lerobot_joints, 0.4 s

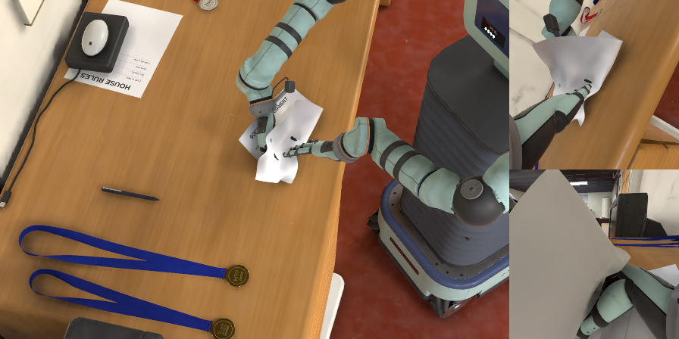R joints 36 44 -35 71 126 -62 -4, 507 -177 763, -35 62 -70, 86 51 1, 53, tips 13 -9 104, 13 77 106, 5 36 62. L joints 79 19 -91 86 53 -56 60, 463 -102 770, 13 12 -98, -53 84 3, 26, tips 47 -87 63, 23 -121 81, 4 -130 85. Torso joints 230. Camera 953 576 2253, -21 -45 -87, -85 52 -6
{"right_j1.pos": 36.0, "right_j2.pos": 43.6, "right_j3.pos": -35.1, "right_j4.pos": 71.3, "right_j5.pos": 125.9, "right_j6.pos": -61.9, "right_j7.pos": -3.7, "right_grip.pos": 65, "right_thumb_x.pos": 12.7, "right_thumb_y.pos": -8.6, "right_thumb_z.pos": 103.8, "right_index_x.pos": 12.9, "right_index_y.pos": 77.2, "right_index_z.pos": 106.5, "right_middle_x.pos": 5.2, "right_middle_y.pos": 36.3, "right_middle_z.pos": 61.9, "left_j1.pos": 79.0, "left_j2.pos": 18.5, "left_j3.pos": -90.8, "left_j4.pos": 86.4, "left_j5.pos": 52.9, "left_j6.pos": -55.9, "left_j7.pos": 59.6, "left_grip.pos": 32, "left_thumb_x.pos": 47.0, "left_thumb_y.pos": -86.9, "left_thumb_z.pos": 62.8, "left_index_x.pos": 22.5, "left_index_y.pos": -120.8, "left_index_z.pos": 81.1, "left_middle_x.pos": 3.9, "left_middle_y.pos": -130.1, "left_middle_z.pos": 84.5, "t1.pos": 229.8}

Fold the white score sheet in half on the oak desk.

{"right_j1.pos": 36.0, "right_j2.pos": 43.6, "right_j3.pos": -35.2, "right_j4.pos": 71.3, "right_j5.pos": 125.7, "right_j6.pos": -61.9, "right_j7.pos": -3.8, "right_grip.pos": 64, "right_thumb_x.pos": 11.5, "right_thumb_y.pos": -7.0, "right_thumb_z.pos": 103.0, "right_index_x.pos": 13.2, "right_index_y.pos": 77.0, "right_index_z.pos": 105.7, "right_middle_x.pos": 5.2, "right_middle_y.pos": 36.3, "right_middle_z.pos": 62.0, "left_j1.pos": 79.2, "left_j2.pos": 21.4, "left_j3.pos": -90.9, "left_j4.pos": 90.0, "left_j5.pos": 53.0, "left_j6.pos": -55.6, "left_j7.pos": 58.7, "left_grip.pos": 31, "left_thumb_x.pos": 46.9, "left_thumb_y.pos": -87.1, "left_thumb_z.pos": 62.2, "left_index_x.pos": 22.4, "left_index_y.pos": -120.9, "left_index_z.pos": 80.7, "left_middle_x.pos": 3.9, "left_middle_y.pos": -127.2, "left_middle_z.pos": 87.5, "t1.pos": 229.7}
